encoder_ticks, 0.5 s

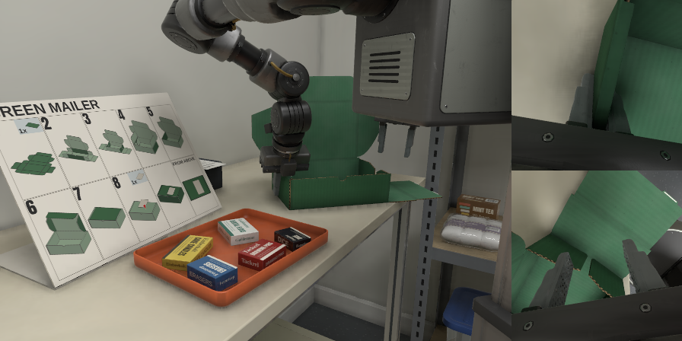R joints 102 18 -117 106 -64 -2 41, 513 -139 112, 11 1 -99, -69 -72 -8, 56. L joints 89 21 -121 110 -57 -36 -6, 525 165 24, 41 -1 -91, -2 -100 0, 9. Torso joints 799. Base. Camera -412 444 308, 95 -22 -23, -23 -97 -1
3204,2248,714,3258,1325,2022,2513,56,3056,2290,668,3297,1396,1641,1977,9,799,0,0,2048

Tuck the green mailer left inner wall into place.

3176,2266,660,3179,1435,2046,2010,56,3049,2336,641,3376,1332,1575,2141,1,802,0,0,2048
